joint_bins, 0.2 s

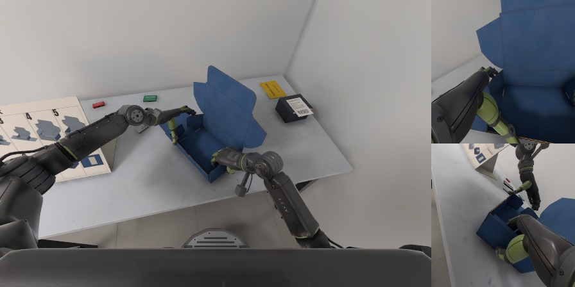R joints 2 13 -25 117 -148 67 157, 383 -21 833, 12 17 -98, 59 78 21, 28, tips 15 29 123, 21 71 125, 4 71 125, -12 68 122, -28 70 109. L joints 51 44 -66 84 88 -36 9, 544 124 876, -13 -50 -86, -92 38 -8, 96, tips 15 37 106, 22 -130 107, 4 -130 109, -12 -131 104, -30 -124 85. Torso joints 460. Base. Head 0 55. Camera 95 1 1418, 57 0 -82, 0 -100 0

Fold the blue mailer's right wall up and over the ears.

128 128 128 128 128 128 128 64 128 128 128 128 128 128 128 128 128 128 128 128 128 128 128 123 127 131 125 136 132 122 255 128 128 128 128 128 128 128 128 128 128 128 128 128 128 128 128 128 128 128 128 128
